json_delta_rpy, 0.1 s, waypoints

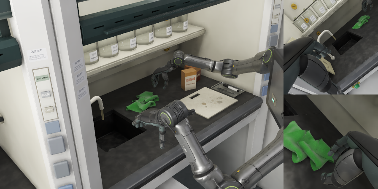R 681 -682 108, 6 -2 -100, 92 -39 6, 52, tips 18 20 148, 25 90 150, 5 89 149, -15 90 145, -33 94 130. L 686 202 344, 15 -19 -97, -55 80 -25, 114, tips 18 13 147, 25 -124 148, 5 -125 149, -15 -125 145, -33 -123 122. Camera 621 1296 1117, 8 -88 -47, -100 -7 -5

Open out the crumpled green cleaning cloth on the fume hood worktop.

{"right": {"position": {"x": 10.5, "y": 6.3, "z": -7.4}, "rotation": {"roll": -0.2, "pitch": 0.0, "yaw": -0.1}, "grip": 0.40, "thumb": {"thumb_x": 0.0, "thumb_y": 2.9, "thumb_z": 0.0}, "index": {"index_x": 0.0, "index_y": -4.3, "index_z": 0.0}, "middle": {"middle_x": 0.0, "middle_y": -3.6, "middle_z": 0.0}, "ring": {"ring_x": 0.0, "ring_y": -3.6, "ring_z": 0.0}, "little": {"little_x": 0.0, "little_y": -3.0, "little_z": 0.0}}, "left": {"position": {"x": -0.2, "y": -0.2, "z": 0.2}, "index": {"index_x": 0.1, "index_y": 0.0, "index_z": 0.0}}}
